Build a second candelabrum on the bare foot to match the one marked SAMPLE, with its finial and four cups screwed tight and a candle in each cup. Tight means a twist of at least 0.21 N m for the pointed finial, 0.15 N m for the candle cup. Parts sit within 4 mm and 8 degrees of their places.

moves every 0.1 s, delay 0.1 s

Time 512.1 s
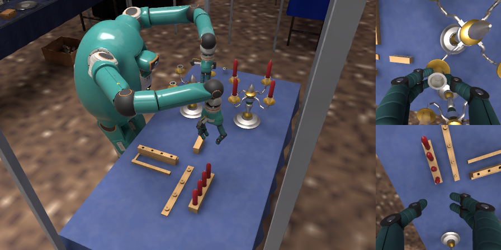C542 R523718478500600500421500561043t500469645i512530647m488530646e449665466 L522722576498600498529503596019t500519645i512482647m488483646e509662651

L499503499
L499504499
L499504499
L500503500
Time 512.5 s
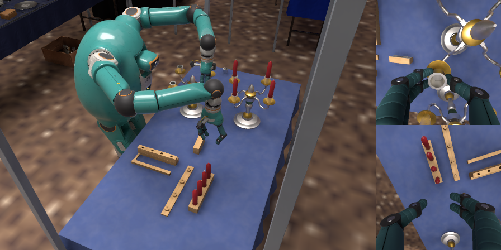C542 R523718478500600500421500561043t500469645i512530647m488530646e449665466 L522723576498600498529503596019t500519645i512482647m488483646e510663651

hold
hold
L500501500
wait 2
L500500500501500500500
L500500500502500499500
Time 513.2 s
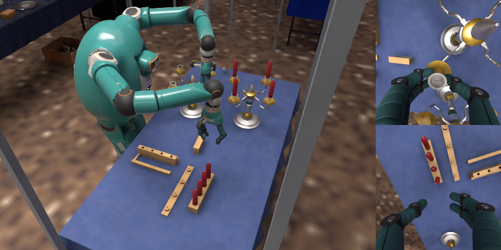C542 R523718478500600500421500561043t500469645i512530647m488530646e449665466 L522724576498600498529503596019t500519645i512483647m488483646e510663651

L500500500502500499500
hold
hold
L500500500500523500500t500472486i500525489m500522490
